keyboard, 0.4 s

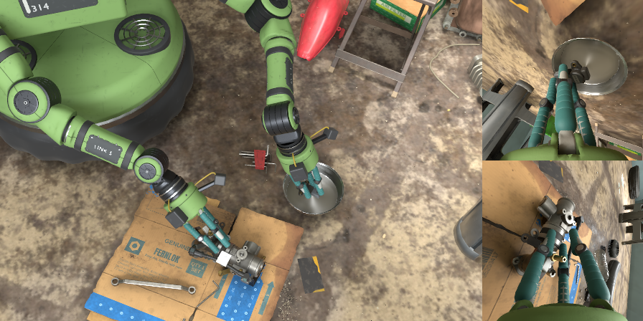R -38 1172 539, 64 56 -52, 44 -83 -35, 26. L 177 1173 677, 39 89 -23, -78 45 43, 22. Camera 1264, 1 84 54, 100 -1 0

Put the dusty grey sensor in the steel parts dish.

R> x1 L> d9 f7 w13 x22
